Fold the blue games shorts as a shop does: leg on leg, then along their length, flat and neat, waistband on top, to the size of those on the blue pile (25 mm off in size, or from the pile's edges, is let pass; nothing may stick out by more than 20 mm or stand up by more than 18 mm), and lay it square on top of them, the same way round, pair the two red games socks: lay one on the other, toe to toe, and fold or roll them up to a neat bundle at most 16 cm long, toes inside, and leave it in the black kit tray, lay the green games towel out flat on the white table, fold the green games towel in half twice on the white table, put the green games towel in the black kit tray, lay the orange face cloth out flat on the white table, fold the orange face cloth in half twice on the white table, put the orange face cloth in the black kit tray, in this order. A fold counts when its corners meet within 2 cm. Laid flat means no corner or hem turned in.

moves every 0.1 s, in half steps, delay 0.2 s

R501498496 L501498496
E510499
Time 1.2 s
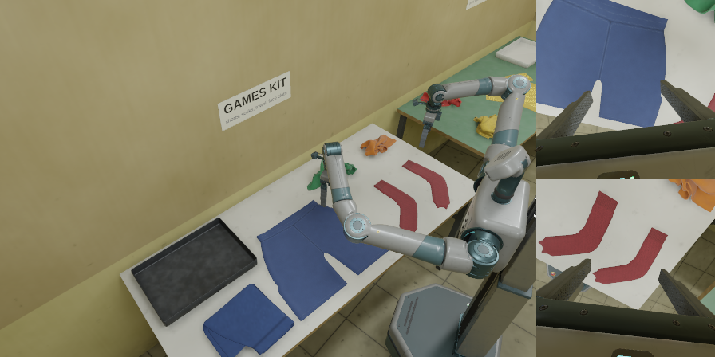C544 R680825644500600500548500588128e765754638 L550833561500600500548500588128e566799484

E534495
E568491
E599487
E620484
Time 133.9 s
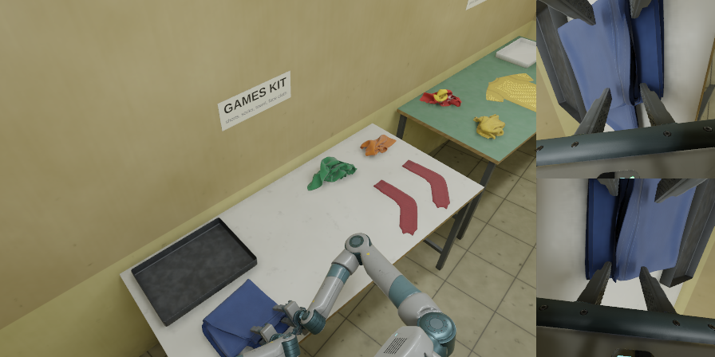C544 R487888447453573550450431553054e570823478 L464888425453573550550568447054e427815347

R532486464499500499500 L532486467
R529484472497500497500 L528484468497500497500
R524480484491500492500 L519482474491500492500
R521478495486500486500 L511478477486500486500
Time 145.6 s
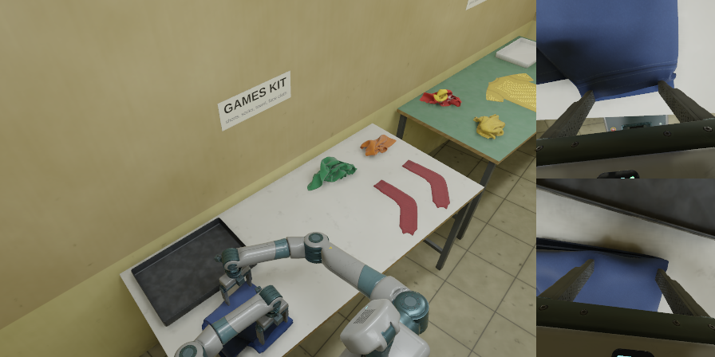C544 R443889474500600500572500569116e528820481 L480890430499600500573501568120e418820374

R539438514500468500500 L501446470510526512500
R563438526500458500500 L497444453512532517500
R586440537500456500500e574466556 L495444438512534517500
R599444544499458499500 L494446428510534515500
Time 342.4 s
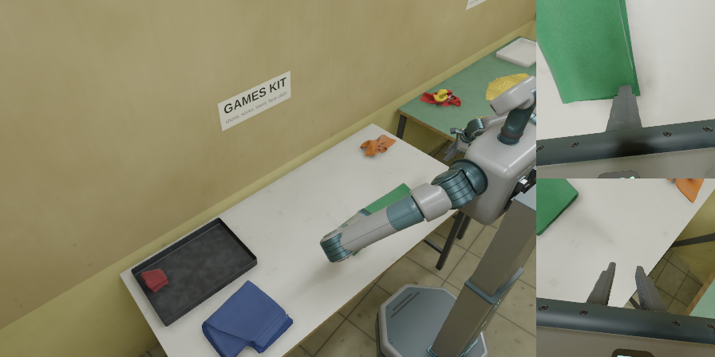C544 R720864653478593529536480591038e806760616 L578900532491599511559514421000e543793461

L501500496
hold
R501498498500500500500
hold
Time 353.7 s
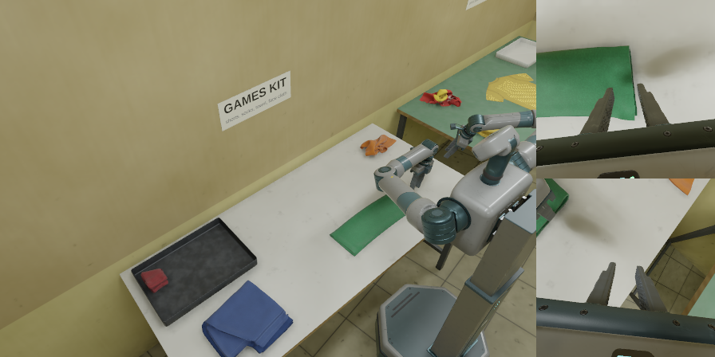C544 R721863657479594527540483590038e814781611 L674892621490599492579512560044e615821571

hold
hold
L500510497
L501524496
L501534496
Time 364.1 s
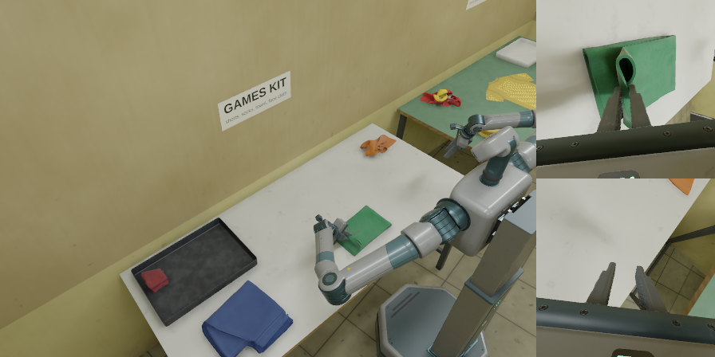C544 R721863656479594527540483590038e814781611 L574893547553575541559433545014e540822436

hold
hold
L500494497
L496490495
L493488492
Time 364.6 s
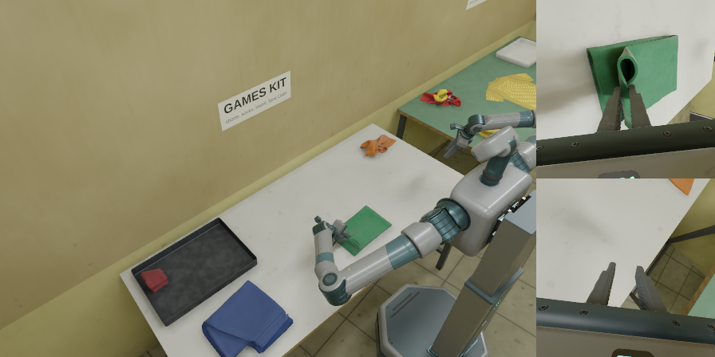C544 R721863656479594527540483590038e814781611 L574893546553574541559433545014e540823436

L490488490
L488494489
L488502489
L490510490
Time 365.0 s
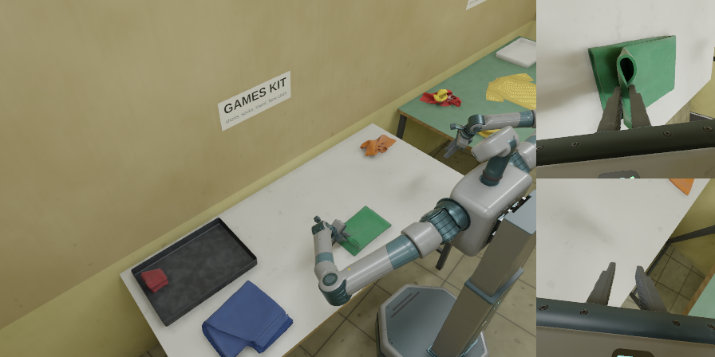C544 R721863656479594527540483590038e814781611 L572892545553574541559433545014e540821435

L493512492
hold
hold
hold
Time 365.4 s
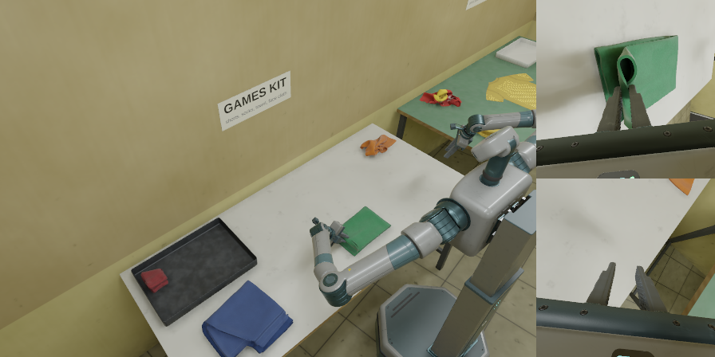C544 R721863656479594527540483590038e814781611 L571893544553574541559433545014e540821435

hold
L501500498500502500522
hold
hold
hold
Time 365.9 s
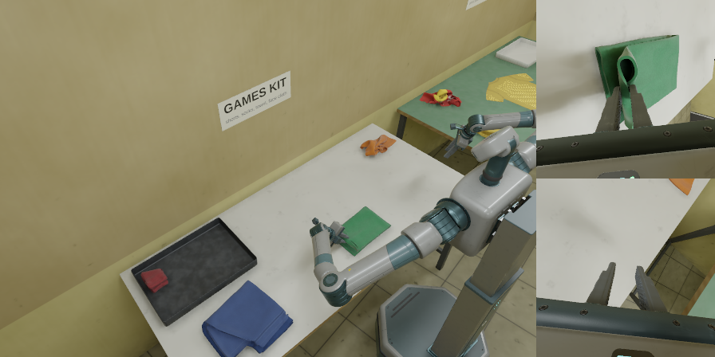C544 R721863656479594527540483590038e814781611 L571894544553574540559433545031e540821435

hold
hold
L500496497
L496496495
L490490490
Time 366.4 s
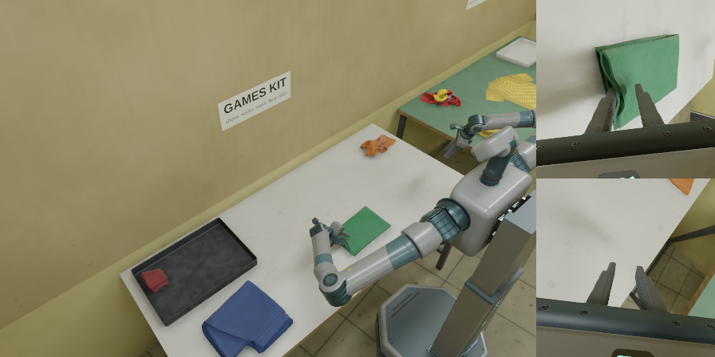C544 R721863656479594527540483590038e814781611 L571894544554574540559433545036e540822435

L481484483
L474476478
L471470475
L473462477
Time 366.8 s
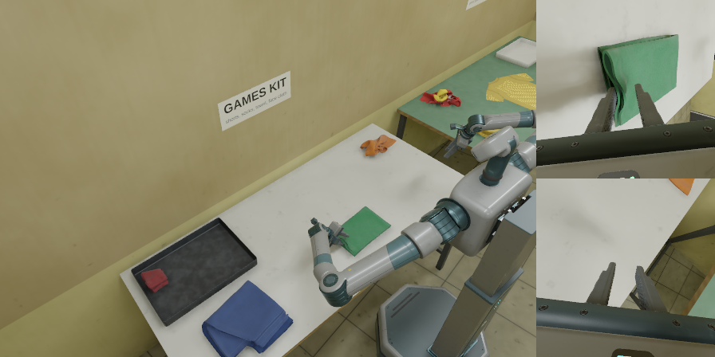C544 R721863656479594527540483590038e814781611 L568892542553574540559433545036e540819433

L474458478
L479460481
L485468486
L490478490
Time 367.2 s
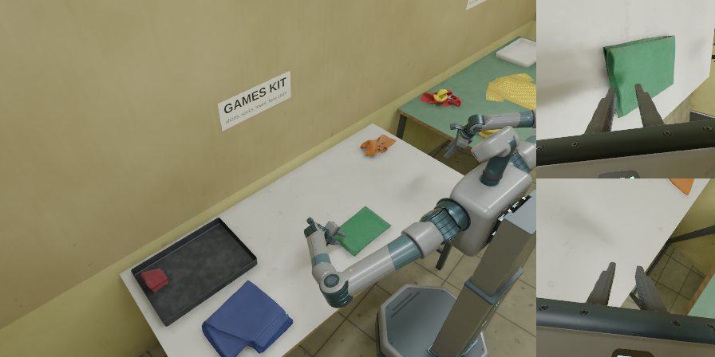C544 R721863656479594527540483590038e814781611 L564886539553574540559433545036e540815430

hold
hold
hold
hold
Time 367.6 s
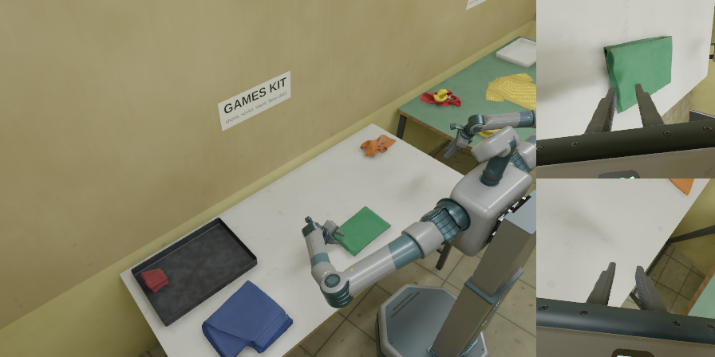C544 R721863656479594527540483590038e814781611 L562883537554574540559433545036e540812429

L504498498499500502510
L508498496496498505500
L516500492492500511500
L524504488485500519500
L532506487481500525500
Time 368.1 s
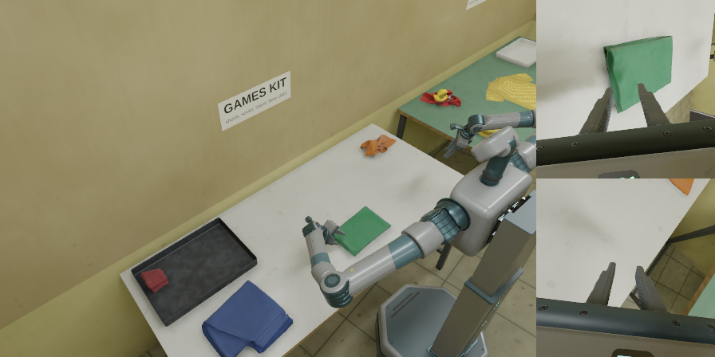C544 R721863656479594527540483590038e814781611 L563883537552576539560435546046e540812429

L538506486478500529500
L540506487477500530500
L540508490477500530500
L542510491477500530500
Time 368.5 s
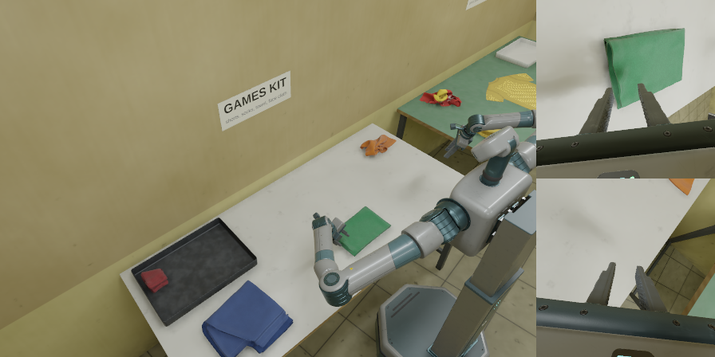C544 R721863656479594527540483590038e814781611 L567884535543585532568447551046e539812430

L542510491476500532500
L546518495476500532500e490550583
L550526498476500532500
L547534501476500532500
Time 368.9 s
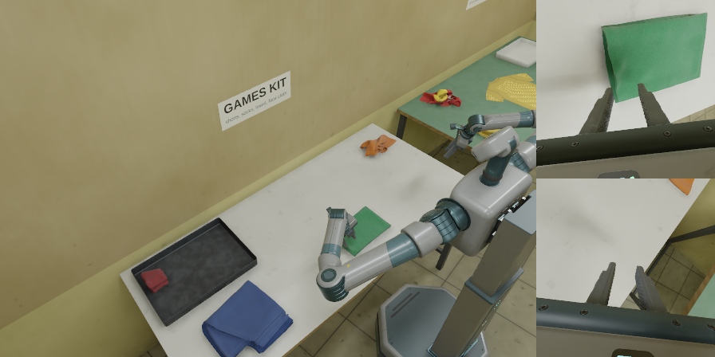C544 R721863656479594527540483590038e814781611 L574886534526595519575467557046e538817438

L540538500476500532500
L526538499481500525500
L512538497488500516500
L504536495494500508500
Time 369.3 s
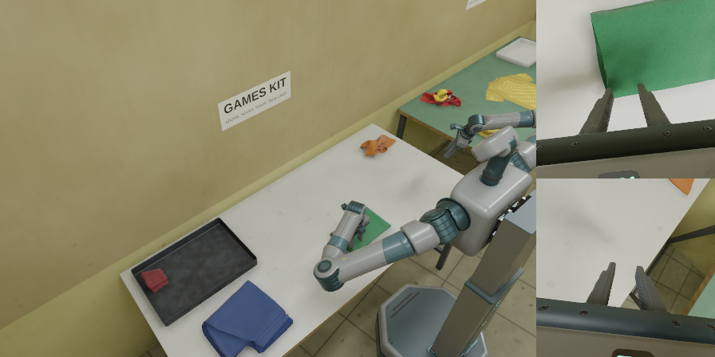C544 R721863656479594527540483590038e814781611 L582892534506600504579493560046e538830458

L501534496
L501526496
L501516498
L501508498
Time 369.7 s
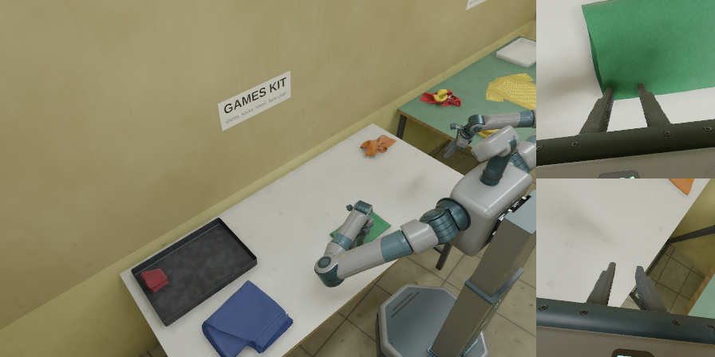C544 R721863656479594527540483590038e814780611 L583897534501600500580499561046e539833461

hold
hold
L501502498
L501498498
L501492498
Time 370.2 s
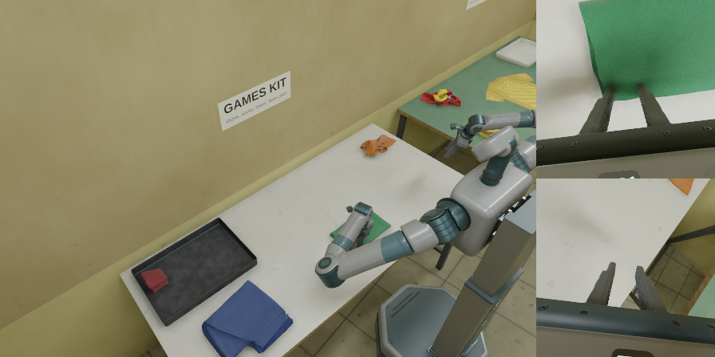C544 R721863656479594527540483590038e814781611 L583899534500600500580500561046e540834461

L500486497
L500480497
L501476498
L502472501499500502500
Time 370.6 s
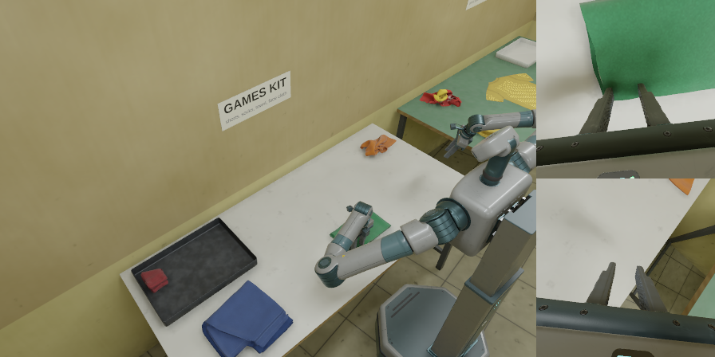C544 R721863656479594527540483590038e814781611 L583898534501600500580500561046e539834461

L505470506498500503500
L513466520496500505500
L522462534496500505500e499504574
L531460549495500506500e495492602
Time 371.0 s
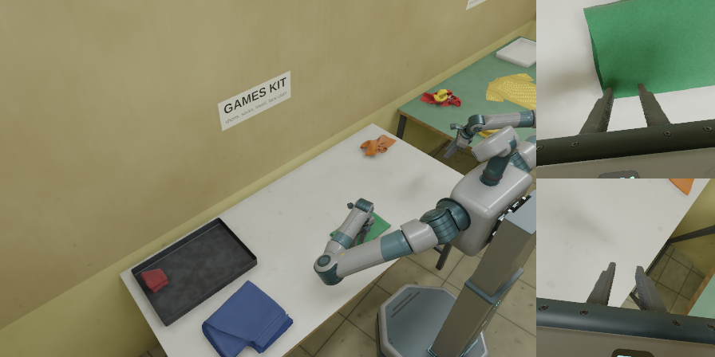C544 R721863656479594527540483590038e814781611 L584893534499600499580501561046e539833463

L538462559495500506500e492474622
L543468565495500506500e494462634
L545476570495500506500e498454634
L545484567495500506500e505448632
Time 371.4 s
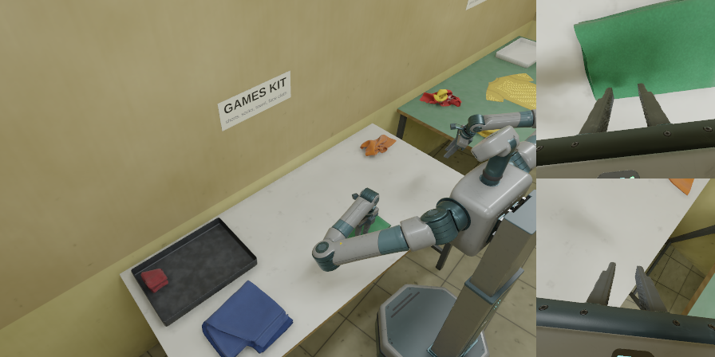C544 R721863656479594527540483590038e814781611 L590887545495600496579506561046e538830484

L546492565495500506500e512446627
L546496562495500506500e521452621
L547500564495500506500e532464617
L549502565495500506500e538466615
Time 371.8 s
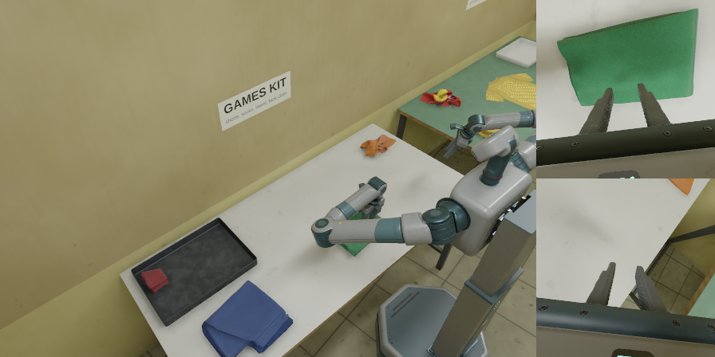C544 R721863657479594527540483590038e814780611 L597885555492599494579511560046e539824500

L551506569495500506500e545470612
L552508570495500506500
L554512571495500506500e562480607
L552514567495500506500e561476599
